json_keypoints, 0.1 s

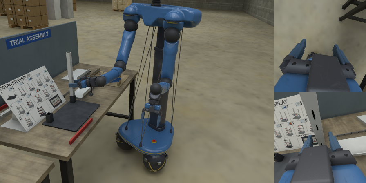R 674 -171 900, 49 -84 -23, -86 -50 0, 55. L 462 397 761, 31 14 -94, 51 -86 4, 94. Base. Camera 1378 1167 1537, -65 -63 -42, -71 70 4
{"right": {"points": [615.5, -70.2, 927.3, 706.7, -152.2, 899.7, 642.1, -189.9, 899.7]}, "left": {"points": [424.5, 379.4, 873.3, 491.4, 347.7, 763.0, 433.1, 445.6, 758.4]}, "base": [0.0, 0.0, 0.000]}

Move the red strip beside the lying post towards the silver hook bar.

{"right": {"points": [599.7, -47.4, 934.2, 690.4, -129.2, 904.8, 625.7, -166.7, 904.5]}, "left": {"points": [424.5, 379.5, 873.3, 491.3, 347.8, 763.0, 433.1, 445.7, 758.5]}, "base": [0.1, 0.0, 0.000]}
